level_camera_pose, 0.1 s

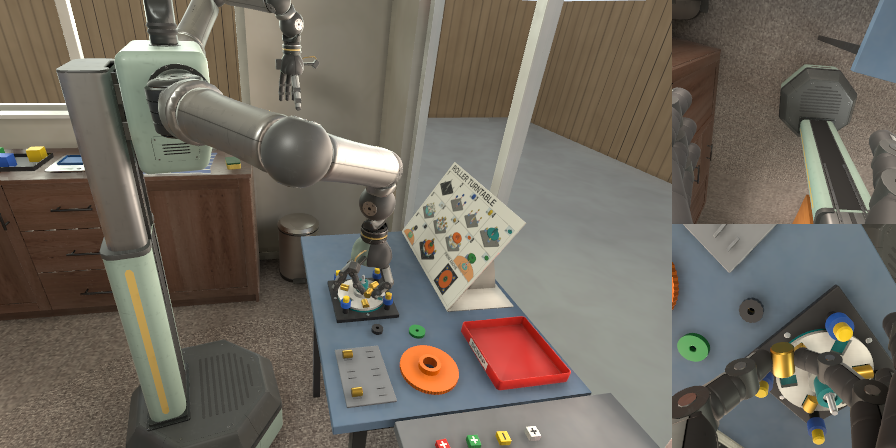R 100 590 742, 0 100 -1, -89 0 46, 13, tips 0 -17 144, 23 78 145, 0 14 146, -23 79 145. L -138 280 1366, 0 100 0, 34 0 -94, 126, tips 0 76 145, 23 -74 147, 0 -74 147, -23 -74 147. Base. Camera 696, 2 48 88, 100 -4 0
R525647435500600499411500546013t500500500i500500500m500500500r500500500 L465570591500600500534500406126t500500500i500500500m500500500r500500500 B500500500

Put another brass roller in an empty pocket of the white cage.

R524645444500600499405500531000t500505498m500491497r500498501 L466570591500600500534500406126
